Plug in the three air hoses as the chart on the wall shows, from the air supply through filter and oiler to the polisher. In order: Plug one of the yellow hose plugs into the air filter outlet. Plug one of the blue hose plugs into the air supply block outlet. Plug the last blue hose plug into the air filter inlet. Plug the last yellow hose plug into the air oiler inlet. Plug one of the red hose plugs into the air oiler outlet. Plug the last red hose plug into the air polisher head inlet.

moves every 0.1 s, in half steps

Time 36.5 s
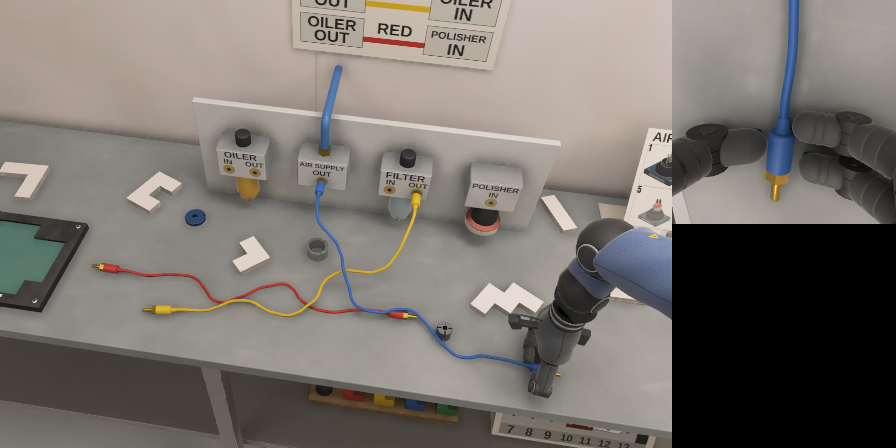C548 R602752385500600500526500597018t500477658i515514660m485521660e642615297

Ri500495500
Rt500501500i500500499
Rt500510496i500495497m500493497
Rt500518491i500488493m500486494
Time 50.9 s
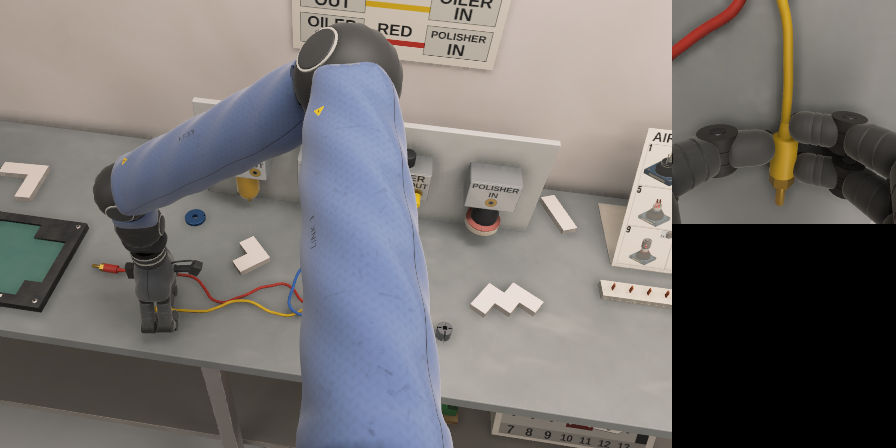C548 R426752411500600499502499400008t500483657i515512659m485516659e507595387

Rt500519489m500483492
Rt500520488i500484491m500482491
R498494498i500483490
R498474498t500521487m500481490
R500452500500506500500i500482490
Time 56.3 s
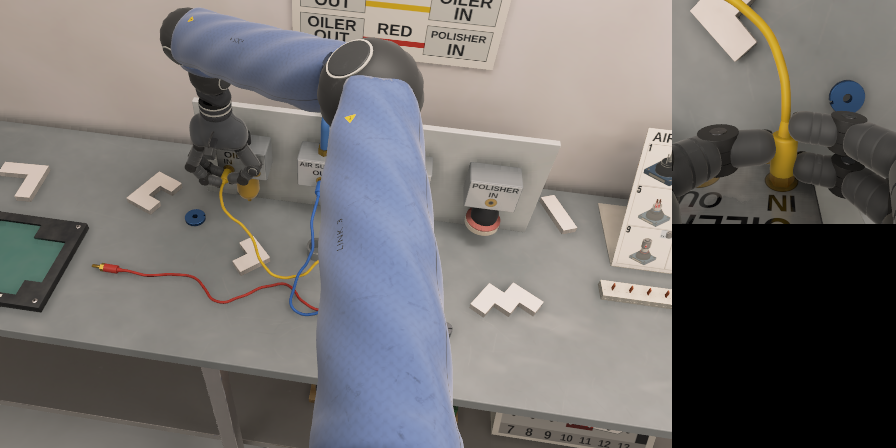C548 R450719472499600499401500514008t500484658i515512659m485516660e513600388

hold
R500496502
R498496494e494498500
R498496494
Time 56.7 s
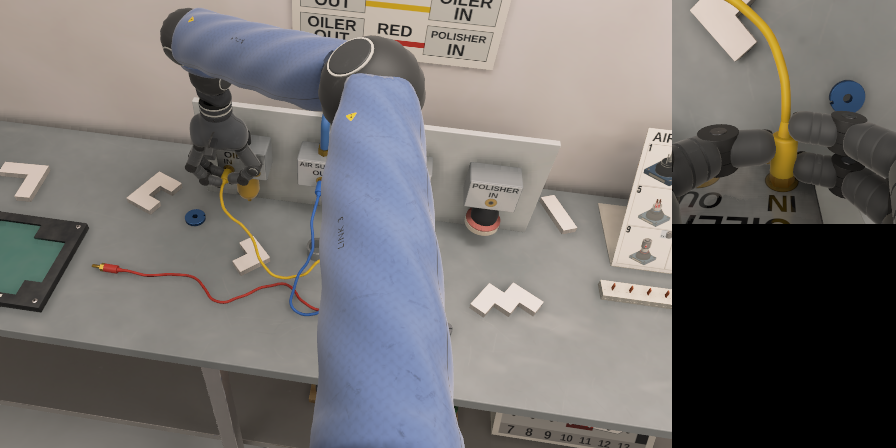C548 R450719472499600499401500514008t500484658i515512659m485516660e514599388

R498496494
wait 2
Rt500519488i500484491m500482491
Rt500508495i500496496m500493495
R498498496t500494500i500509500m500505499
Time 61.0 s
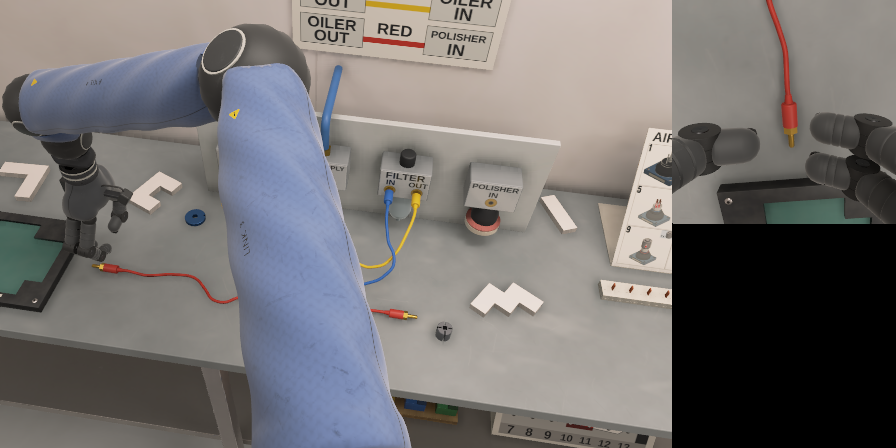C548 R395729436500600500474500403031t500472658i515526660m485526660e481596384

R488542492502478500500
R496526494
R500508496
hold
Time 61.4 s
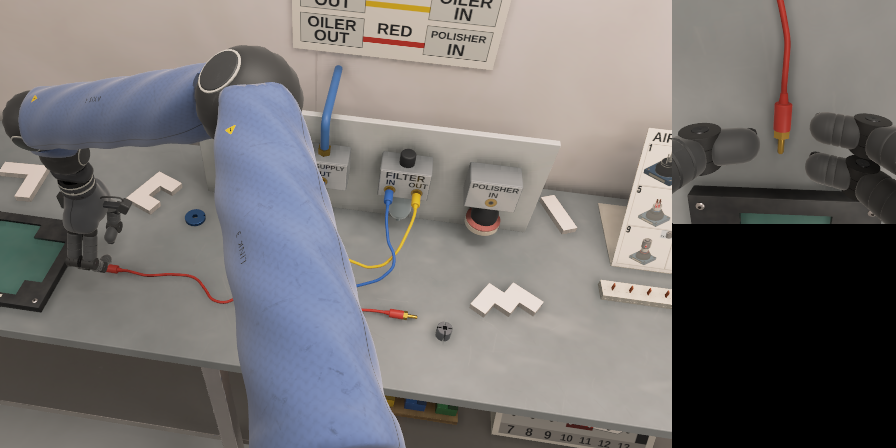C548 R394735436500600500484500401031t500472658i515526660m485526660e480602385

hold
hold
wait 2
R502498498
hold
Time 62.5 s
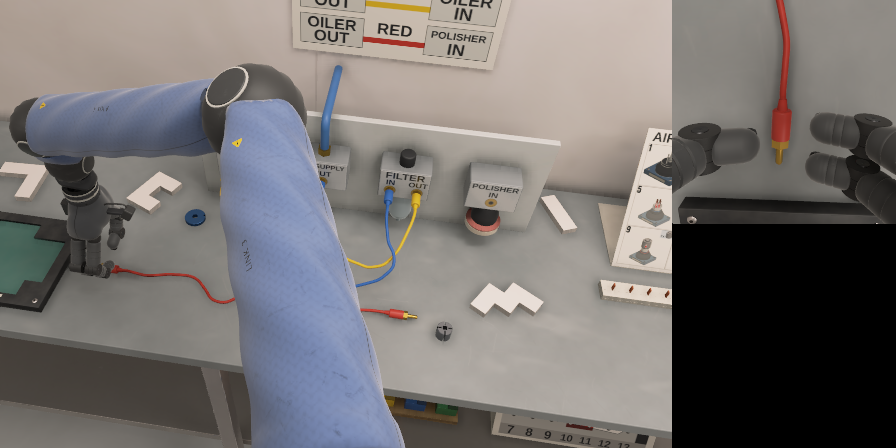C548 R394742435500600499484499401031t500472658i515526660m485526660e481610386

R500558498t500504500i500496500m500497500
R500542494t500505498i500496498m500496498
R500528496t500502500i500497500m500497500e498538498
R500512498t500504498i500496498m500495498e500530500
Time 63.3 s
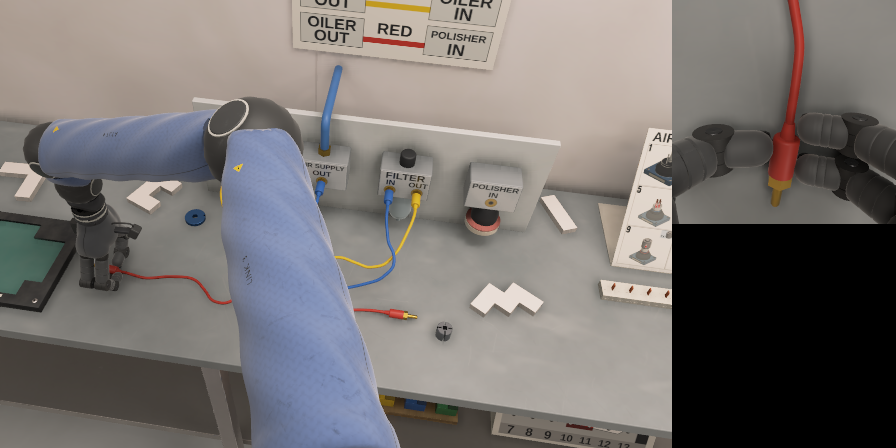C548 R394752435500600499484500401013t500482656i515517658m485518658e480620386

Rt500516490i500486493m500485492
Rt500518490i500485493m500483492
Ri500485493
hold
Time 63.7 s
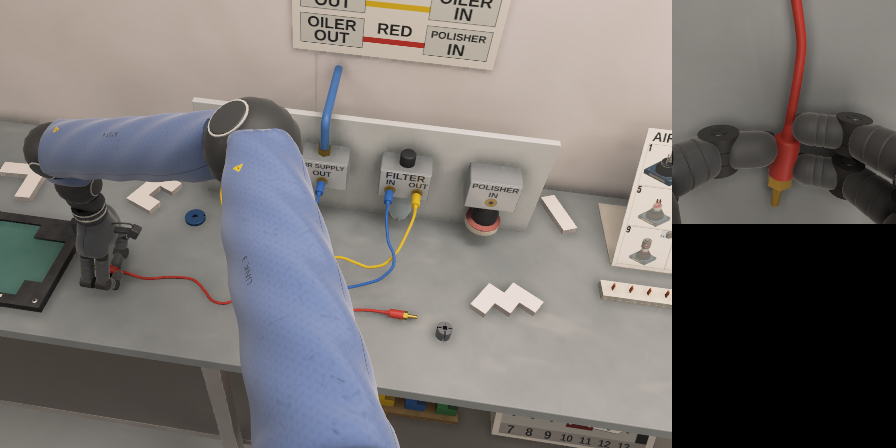C548 R394752435500600500484500401008t500485655i515514657m485516658e480620386

Rt500518490i500484493m500482492
Ri500484492
R500494498
R500476498t500519489i500483492m500481491
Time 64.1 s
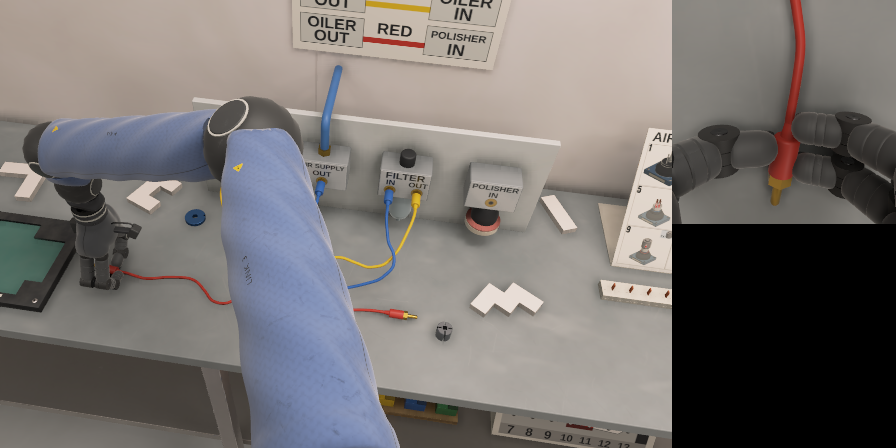C548 R394752435500600500484500401008t500485656i515514658m485516659e480619386

R504452498500504502500
R514432499496516502500
R526426501494528502500t500520488i500482490m500480489
R532422503492534502500
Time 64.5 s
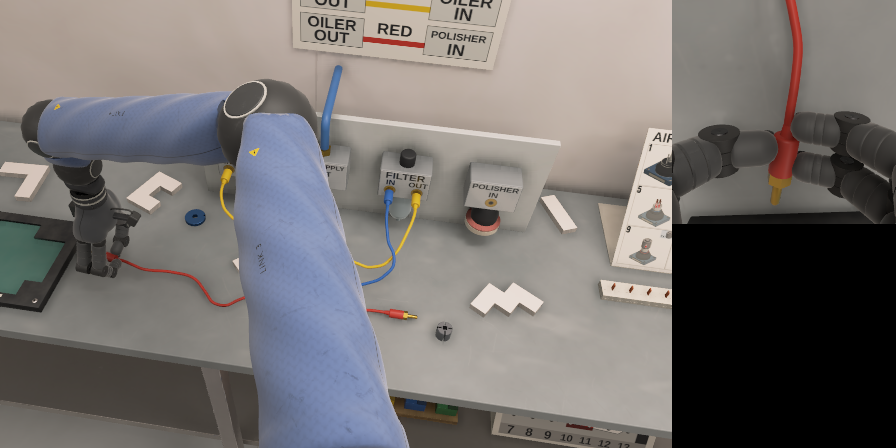C548 R396740436499600498474498403007t500485657i515514659m485516660e486613387

R538424503492536504500
R544428502490536504500
R550430502492536504500e558472504
R554434502492536504500e562464502
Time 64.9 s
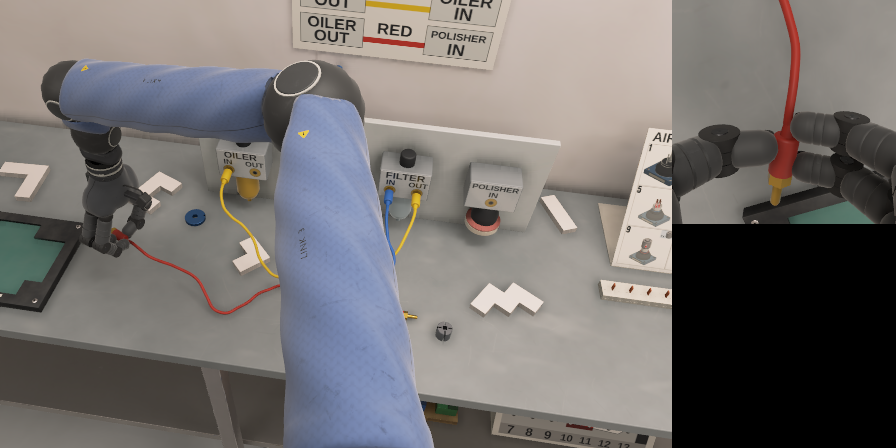C548 R405725437495600494450492414007t500485657i515513659m485516660e499607388

R560438504492536504500e566460499
R566446505492536504500e578466497
R570456503492536506500
R576464505494536506500
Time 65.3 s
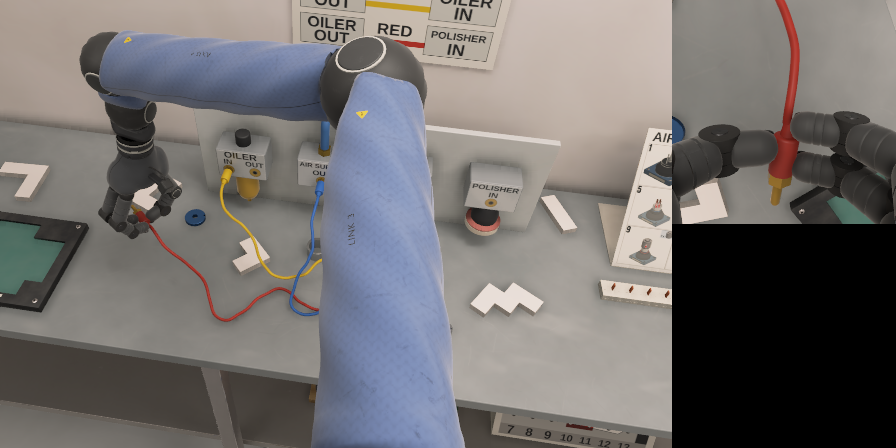C548 R418714438489599492430486430007t500485657i515513659m485516660e517599388

R580472507494536506500
R582482505494534506500
R580486505494534508500
R580492505496536508500e599518480
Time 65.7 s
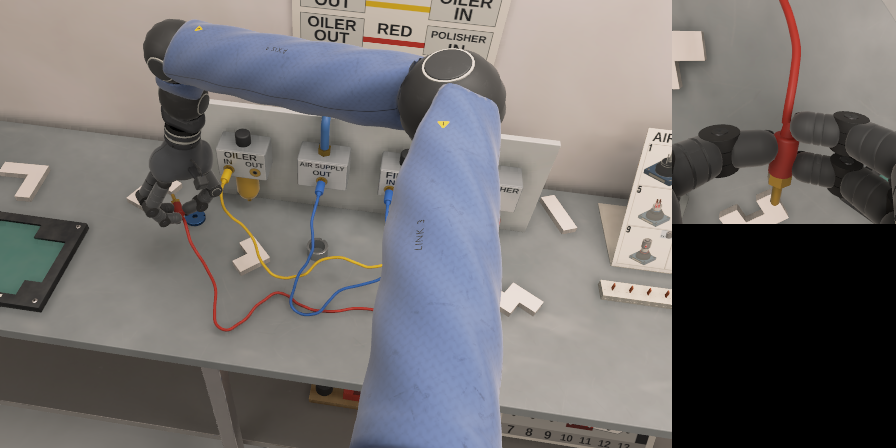C548 R436710439482598492415480451007t500485657i515513659m485516660e539602385

R582498505496536506500
R582504509496536506500
R579508515496536508500
R567518529498536508500
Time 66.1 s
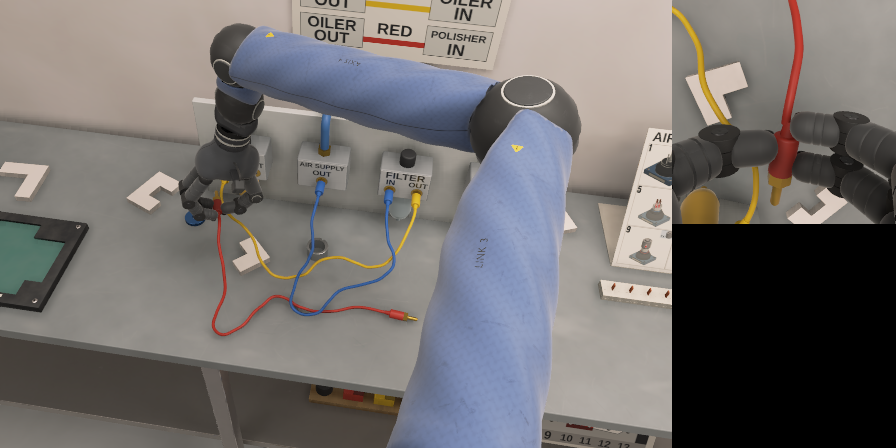C548 R453711442475597496406475475007t500485657i515513659m485516660e559607380

R554532540498534508500
R534538553500534508500
R520536557500532506500
R508522558502520504500e488526506
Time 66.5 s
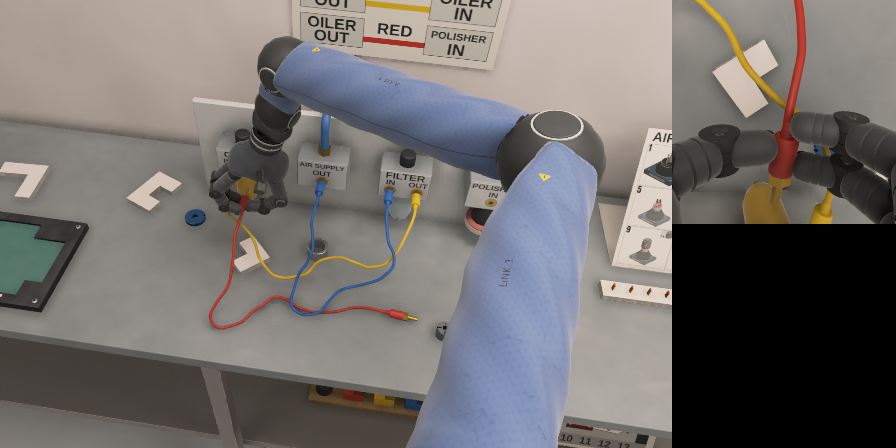C548 R461718453469595501405469499007t500485657i515513659m485516660e565616378

R504510550502508502500e478508513
R501498530
R498496510
hold
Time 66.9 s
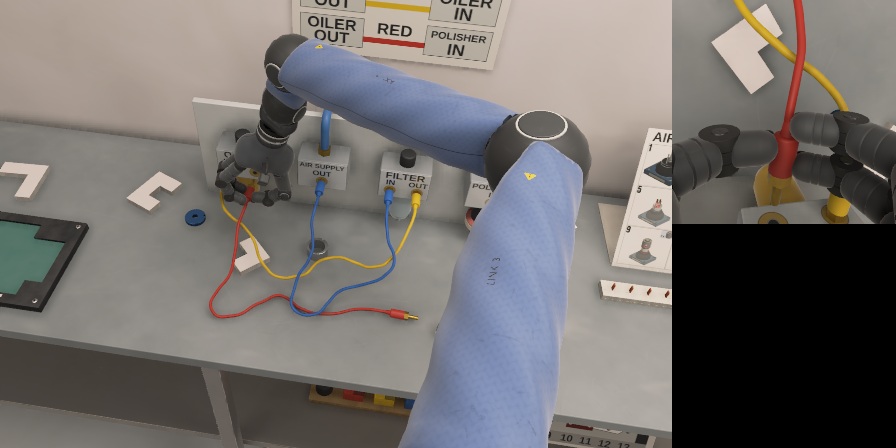C548 R462720460469595503405468502007t500485657i515513659m485516660e563616379

hold
hold
hold
hold
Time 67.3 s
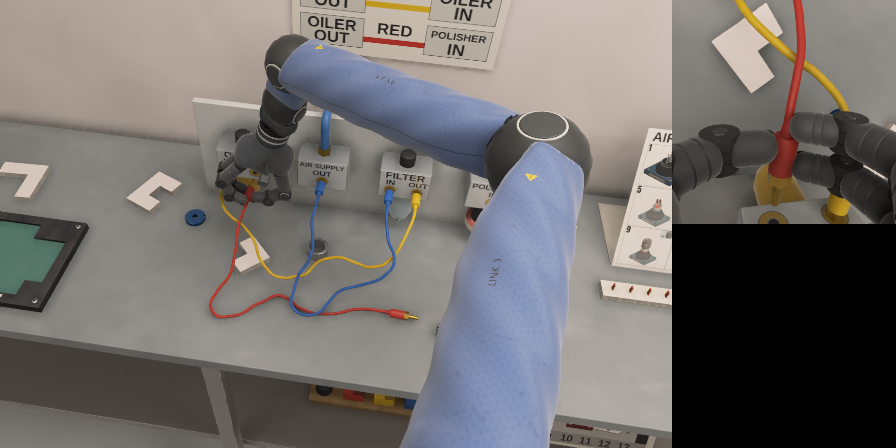C548 R462720460469595503405468502007t500485657i515513659m485516660e563616379

R494498498t500521486m500479488
hold
hold
R498496498
hold
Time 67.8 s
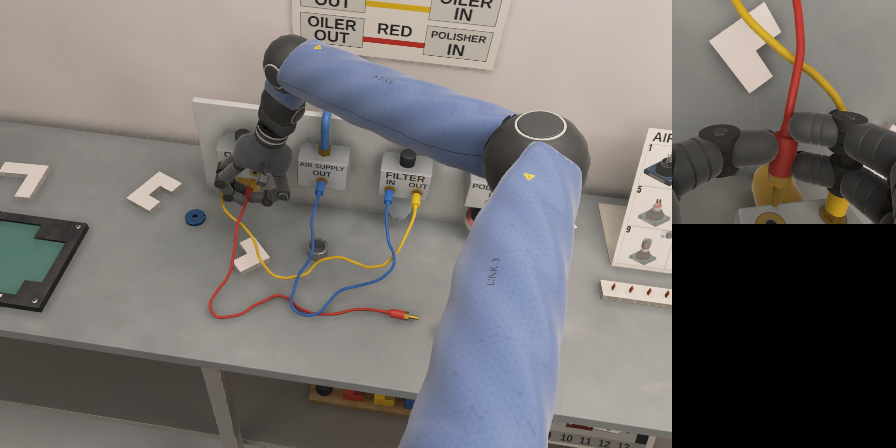C548 R462720460469595503405469502007t500485657i515512659m485515660e562616379

R498494500496500500500
R500490506486500501500
R500488510482500503500
R498492510
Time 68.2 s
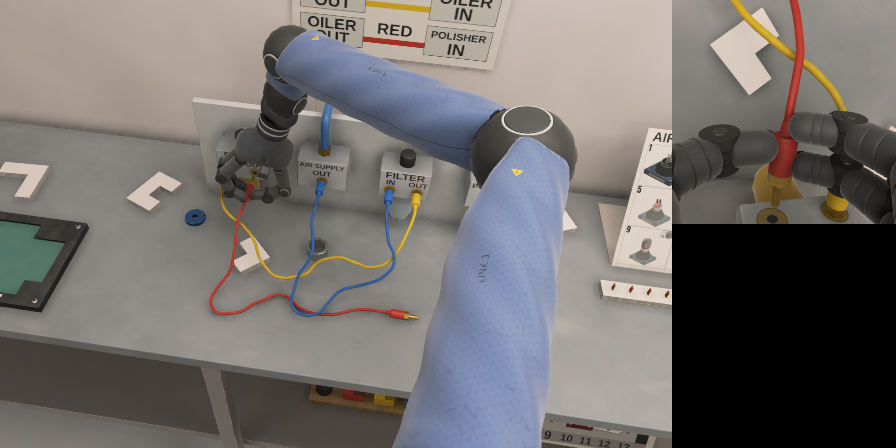C548 R462718461467594496405468505007t500485657i515512659m485515660e558616381

R500496508
R500496508
R500496510
R499498514
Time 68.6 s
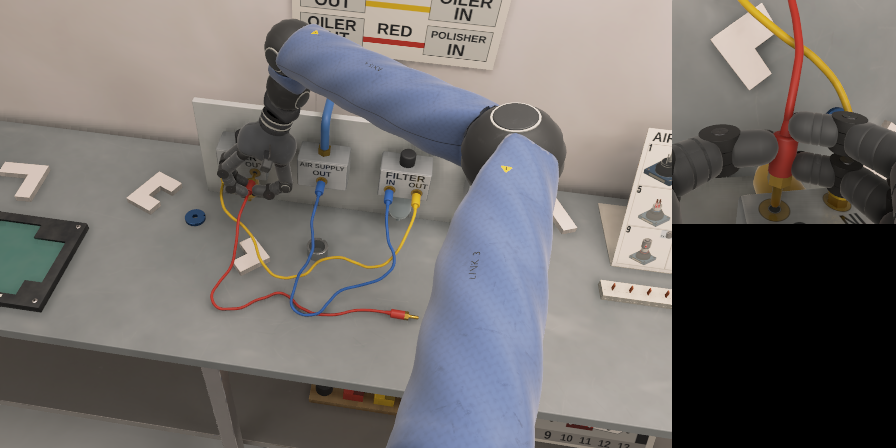C548 R463718464467594495406467505007t500485657i515512659m485515660e555616381

R499498514
hold
hold
hold
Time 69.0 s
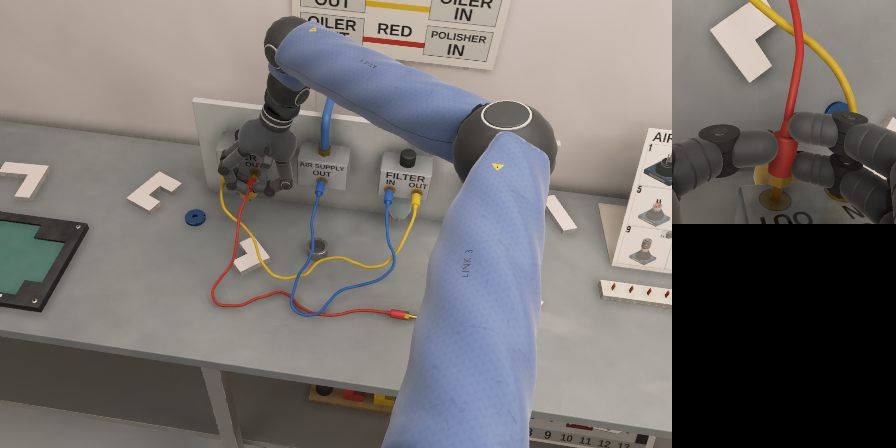C548 R463718466467594494406467505007t500484657i515512659m485515660e554616382

hold
hold
R500496498
hold
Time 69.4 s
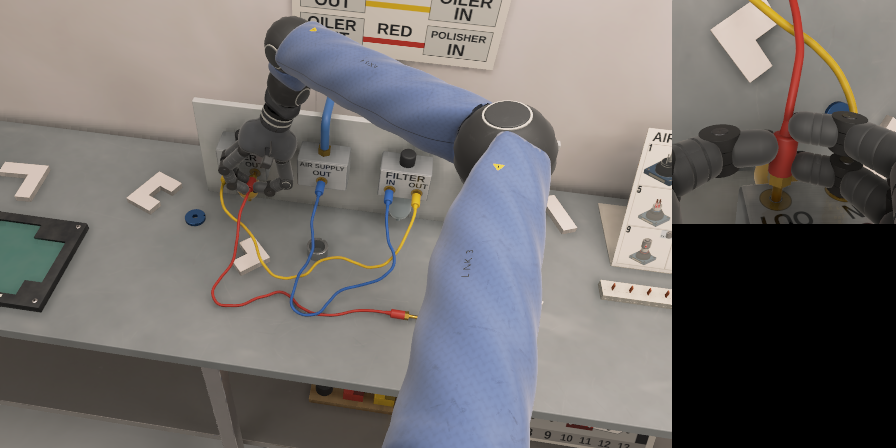C548 R463718466467594494406467505007t500485658i515512659m485515660e554616382

hold
R500496504
R500496512
R501496518
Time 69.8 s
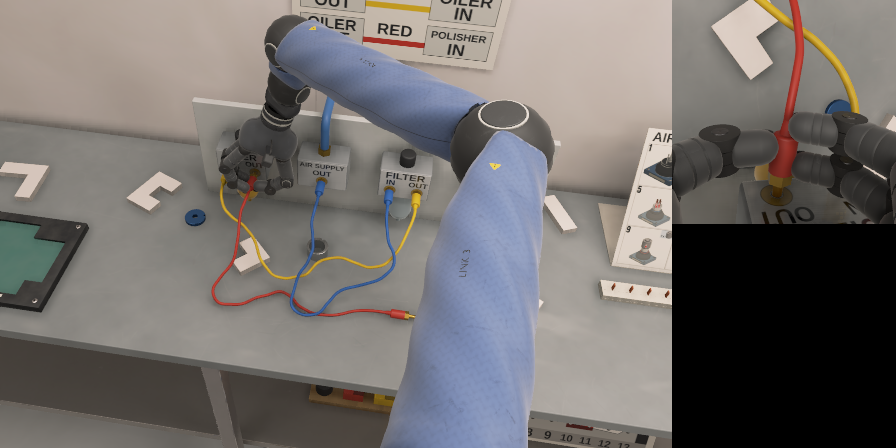C548 R463718467467594494406467505007t500485658i515512659m485516660e553616382

R503496520
R503496520
R503496520
R503496518
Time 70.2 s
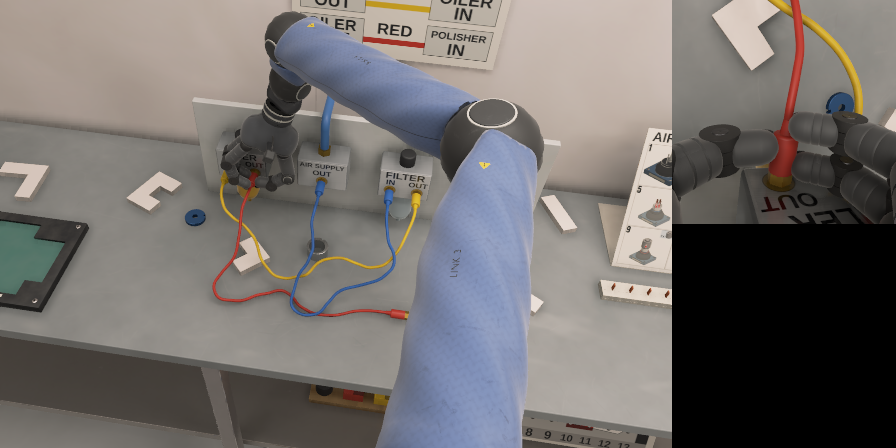C548 R463718470467594494406467505006t500485658i515512659m485516660e550616383

hold
R500494502
R500496494
R500496492
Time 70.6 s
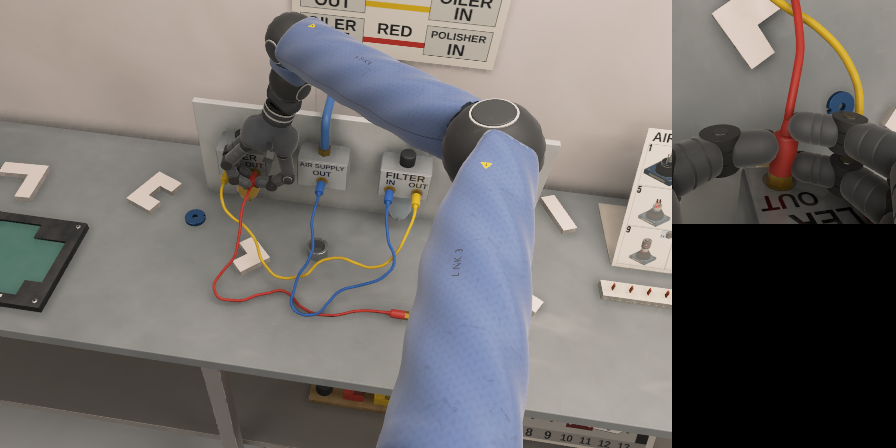C548 R463718469467594495406468505006t500485658i515512659m485516660e550616383

hold
hold
Rt500521486i500483490
R498496496t500514491i500490494m500486492
Rt500500497i500503498m500500497
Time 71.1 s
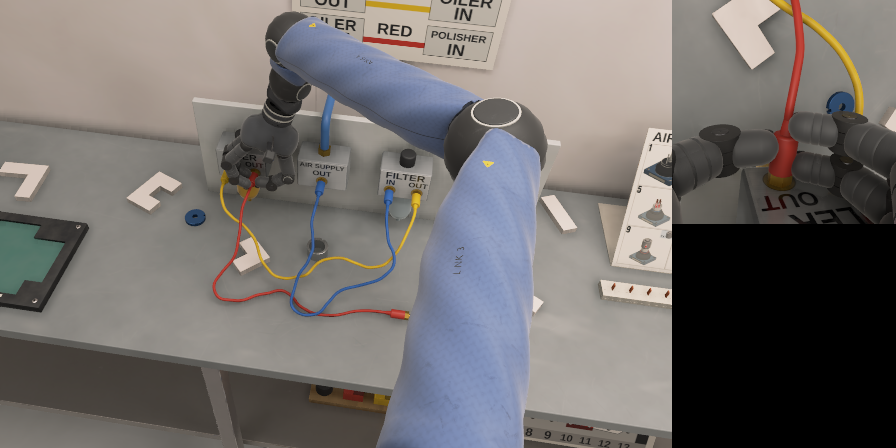C548 R463718469467594495406468505007t500485658i515512659m485516660e551615383

Rt500489502i500513501m500509500
Rt500487502i500514501m500511499
Rt500487502i500512502m500511501
Rt500495500i500505501m500505500
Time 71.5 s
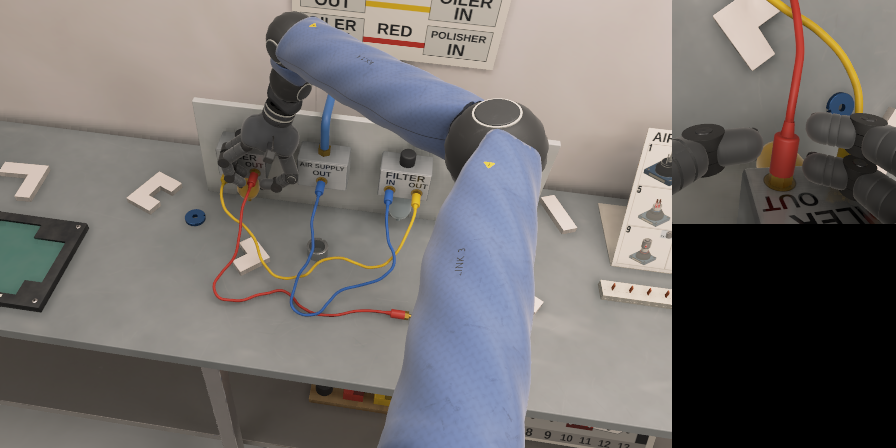C548 R464718469467594495406467505030t500473659i515525660m485526660e551615383

Rm500501500
Rt500501500m500499500
Rt500501500
hold
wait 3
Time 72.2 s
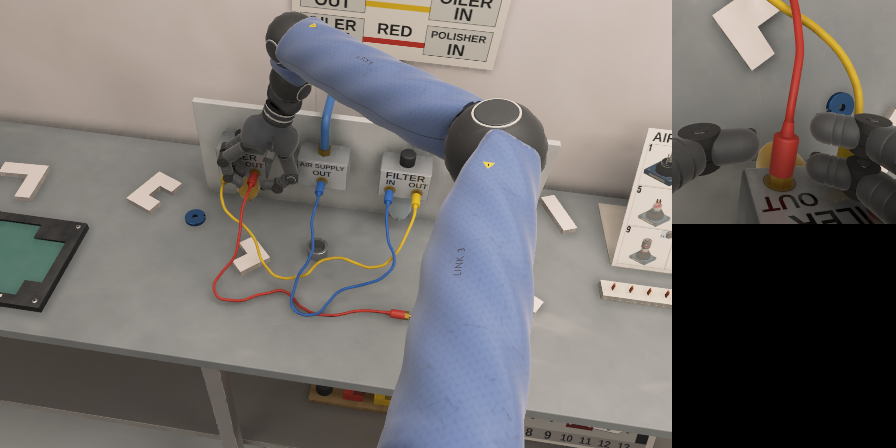C548 R463718469467594495406467505031t500472659i515526660m485526660e551616383

R503472484t500501500i500499500m500499500
R513446467
R528434451500508498500e559462478
R538444442500516496500e571470471
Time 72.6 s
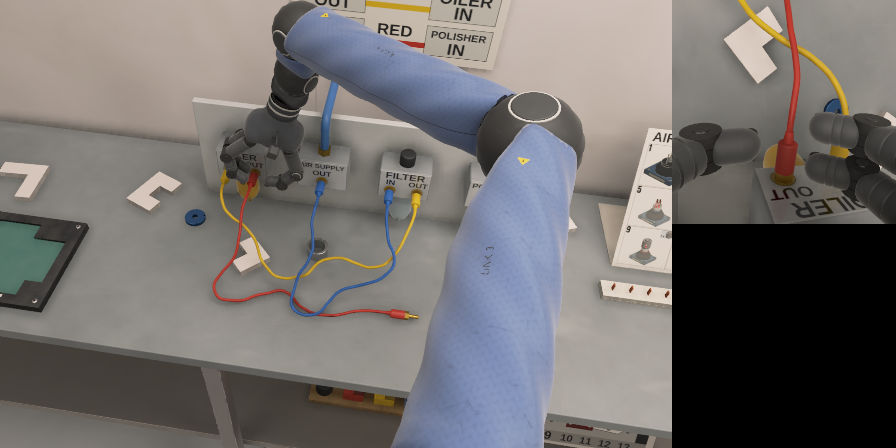C548 R468709462468595497405469509030t500473659i515526660m485526660e559611380

R548466446500526494500
R554494450498532494500
R556508456498536494500
R556512456498538492500
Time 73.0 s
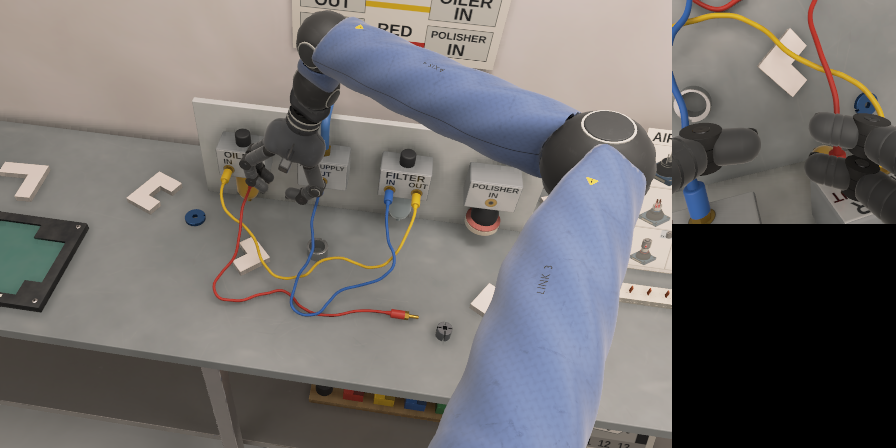C548 R480707453472596504409473531030t500473659i515525660m485526660e576610372

R556512454498538492500
R554510454498538492500e553490468
R556510456496538492500e545474470
R556508456496538492500e543480470
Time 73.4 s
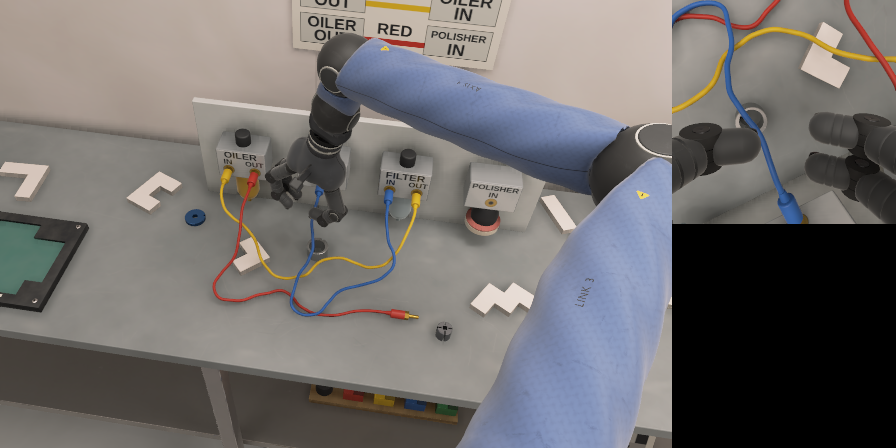C548 R492710444480598509420478556030t500473659i515525660m485526660e588609365

R556512456496538494500
R556512456496538494500
R556512458494536492500e535482473
R558512458494536492500e525470477
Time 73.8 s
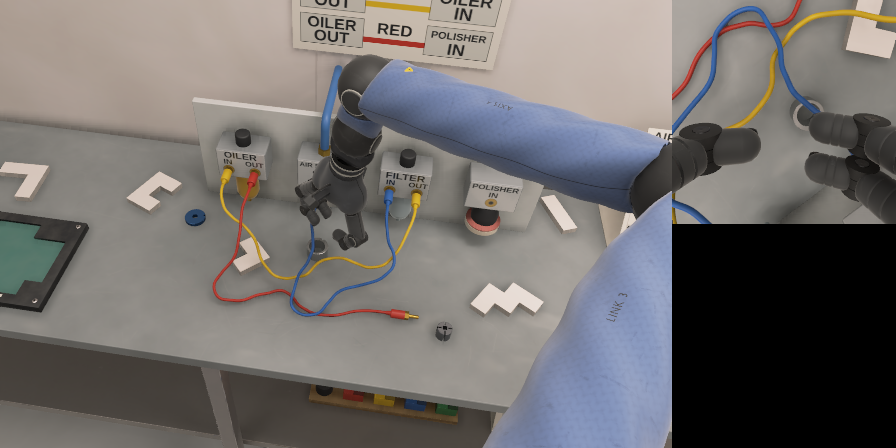C548 R505713435487599510437484576030t500473659i515525660m485526660e597608358

R556508458494538494500e531484473
R556512456494538494500e535500471
R556512456494538494500e529484473
R558514458492538494500e525478475
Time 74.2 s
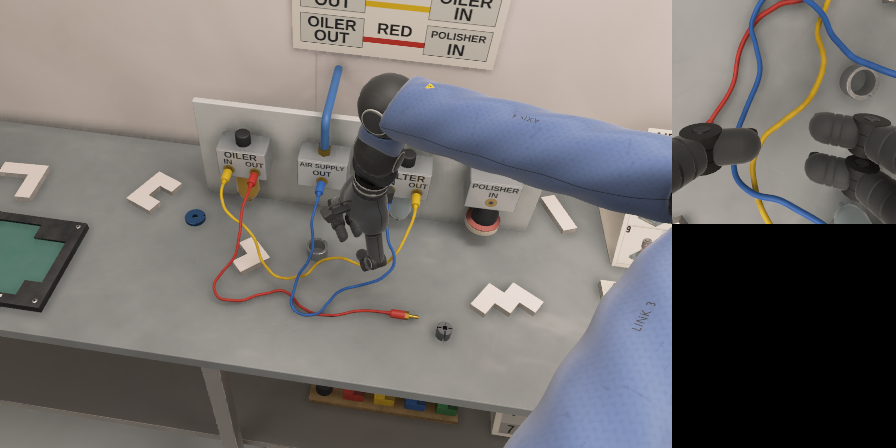C548 R518716426493599509461489591030t500473659i515525660m485526660e603604352

R556514458492538494500e527494475
R554520458492538496500e527506475
R552526458492538496500e519492479
R553530462492538496500e519490479
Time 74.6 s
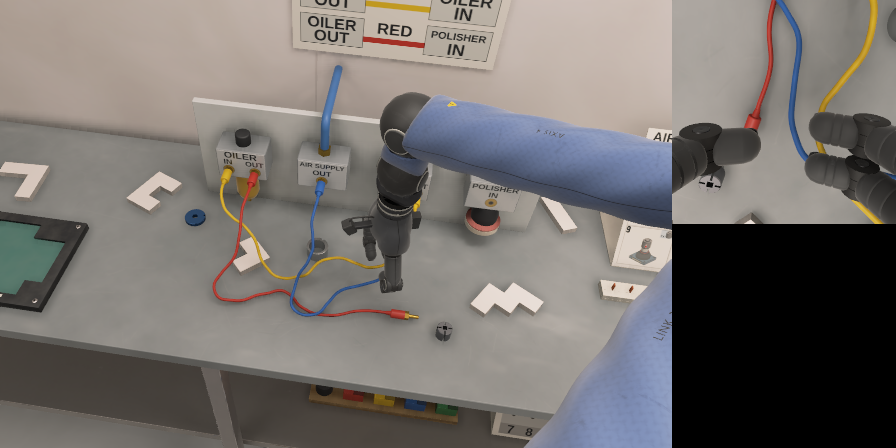C548 R530722418498600505487495599030t500473659i515525660m485526660e609601347

R547538466492538496500e515510485
R539548470492536498500e519530485
R527552479494530498500e512538494
R516550487496522498500e502534502
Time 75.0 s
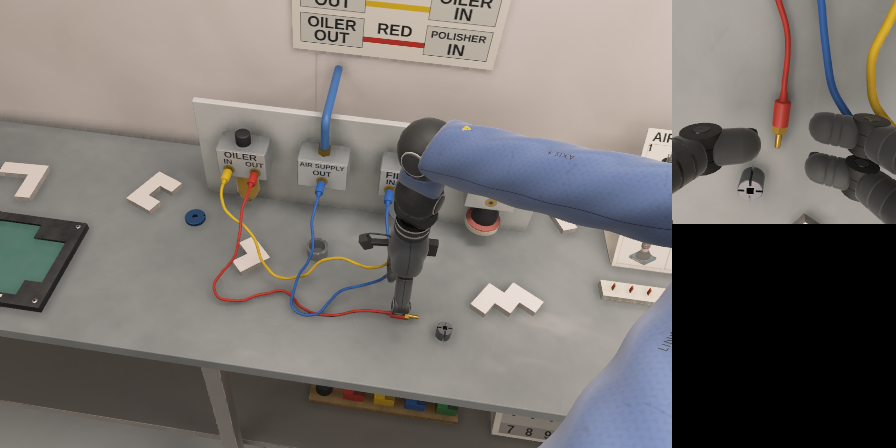C548 R538732413500600500511500599030t500473659i515525660m485526660e612605344

R504530494
hold
R496496498500500500500
hold
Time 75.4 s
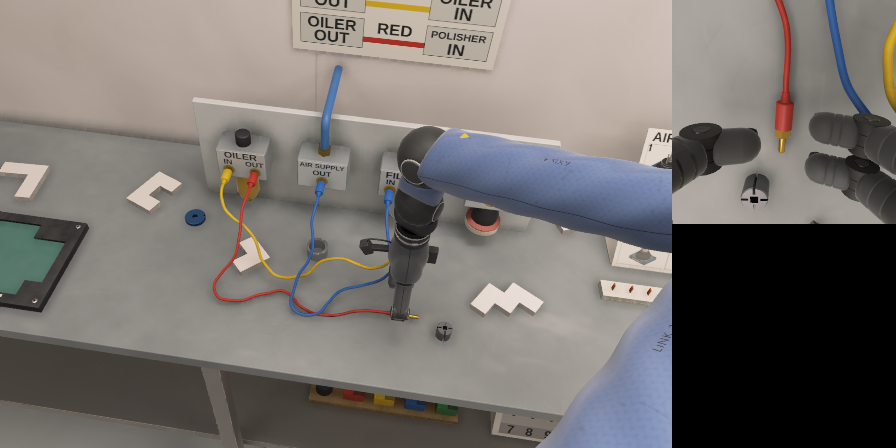C548 R538735412500600499514501599030t500473659i515525660m485526660e612607345

hold
hold
hold
R496530500
R494560500
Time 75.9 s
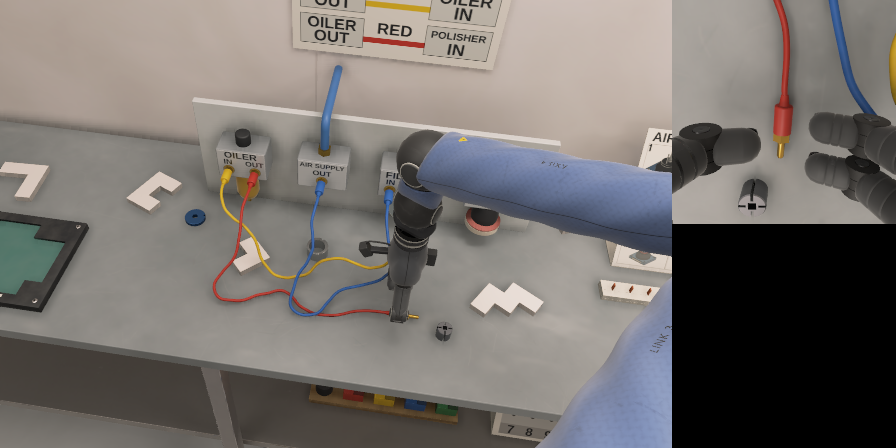C548 R538739412500600499514501599030t500473659i515525660m485526660e611609345

R494572500502502498500
R496558502t500503500i500497500m500497500e492532510
R498542498t500504498i500496498m500497499
R498526496t500502500i500497500m500497500
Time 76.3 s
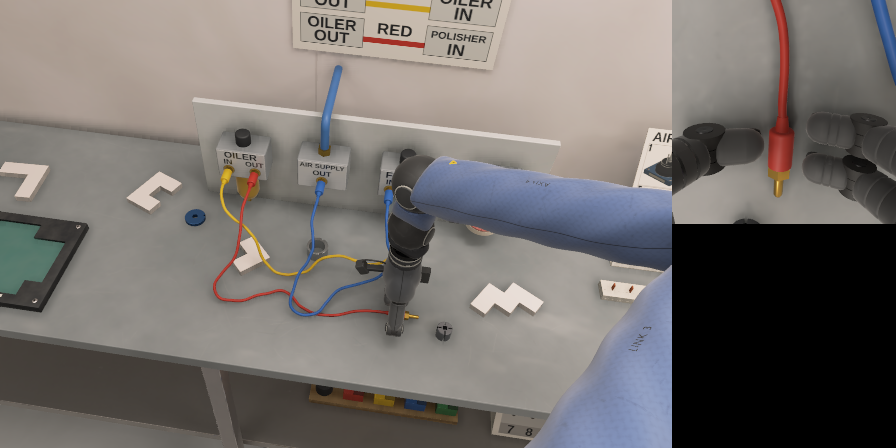C548 R538751413501600500515500599025t500476658i515523659m485523659e609616348

R498514496t500505498i500495498m500496498
Rt500500501i500500501m500500501
Rt500503499i500497499m500497499
Rt500501501i500497501m500497501
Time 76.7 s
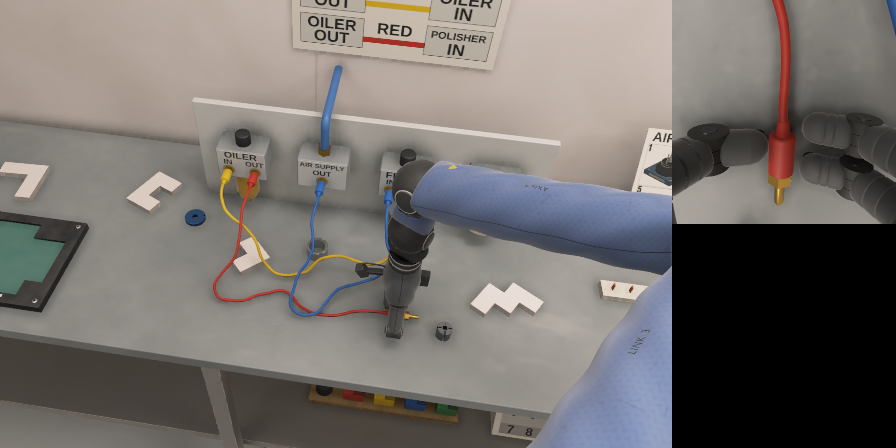C548 R538752413500600500515499599020t500478657i515520659m485521659e609617348

Rt500503501i500496501m500496501
Rt500503501i500496501m500496501
Rt500503501i500496501m500496501
Rt500498500i500495500m500501500
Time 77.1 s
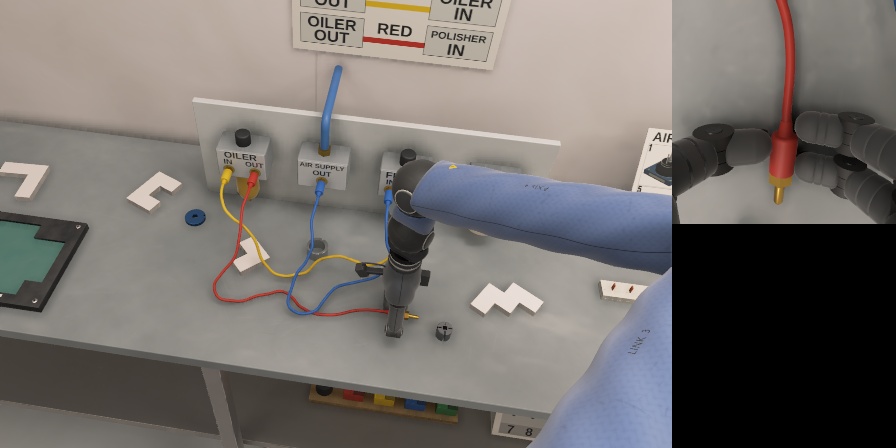C548 R538752413500600501515499599013t500481658i515516660m485518660e609617348

Ri500495500m500501500
R498500498i500495500
Rt500500501i500501500
Rt500509497i500495497m500493497
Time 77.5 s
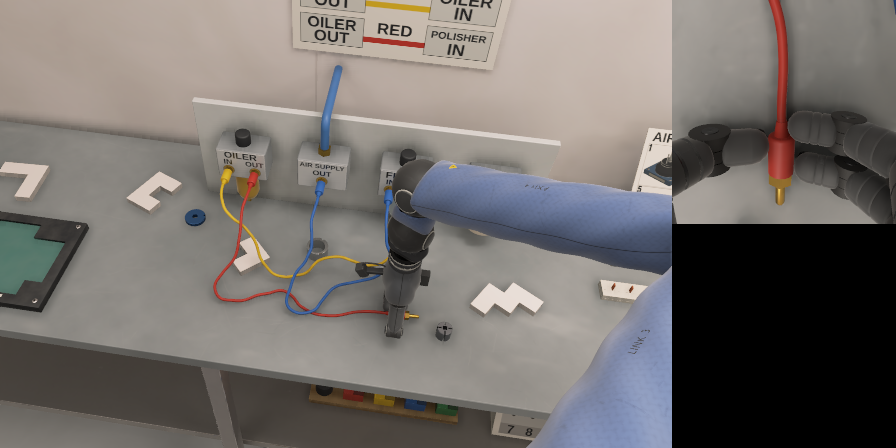C548 R538752413500600501515499599014t500479658i515512660m485518660e609617348

Rt500518491i500488493m500486493
Rt500523486i500482489m500481489
Rm500481490
Ri500482490
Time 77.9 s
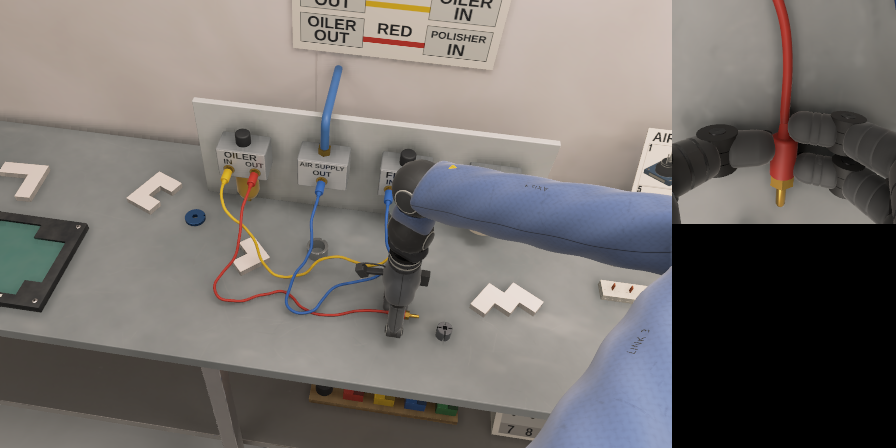C548 R538752413500600501515499599008t500483657i515512659m485516659e609617348

hold
Rt500520488
Rm500481490
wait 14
R498474498500498500500
R500450500500494500500
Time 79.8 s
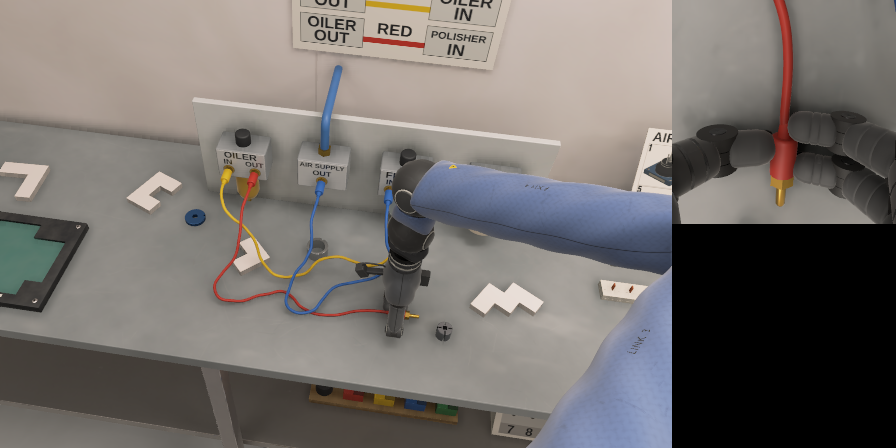C548 R538751413500600500514500599008t500483657i515511659m485516660e610617347

R506434502500482500500
R512430504500470500500e510456488
R518430505498464500500e511454486
R520432507498462500500e509456486
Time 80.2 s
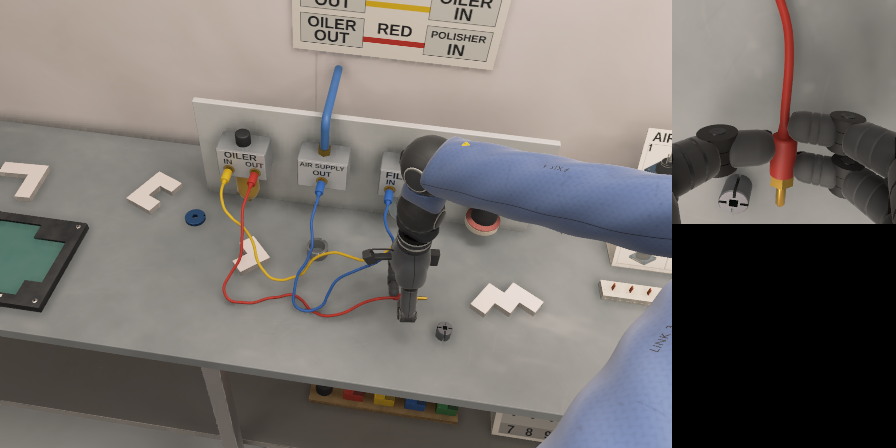C548 R540737413500600501496499600008t500483657i515511660m485516660e612608344

R522434507500460500500e509460484
R526434507500460500500e513460479
R530436507498460500500e513464479
R534440509498462500500e509464482
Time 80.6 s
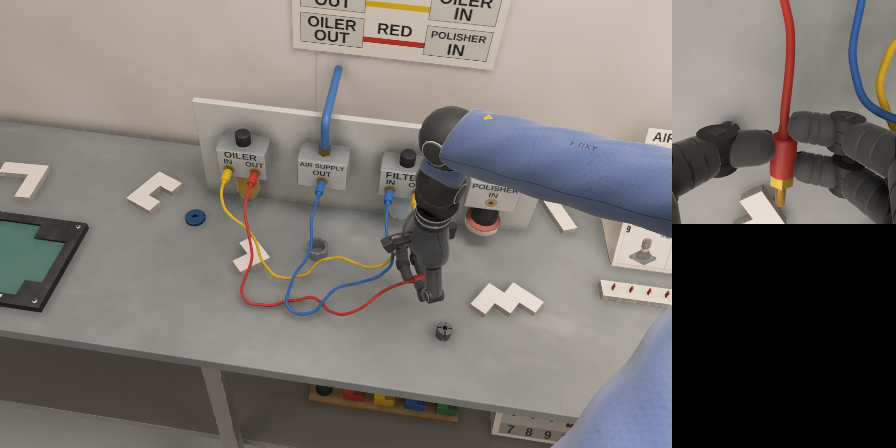C548 R546725415499600500468499595008t500483657i515511660m485516660e615599340

R538444510500462500500
R543446512500462500500
R548454510500460498500
R552462510498460498500
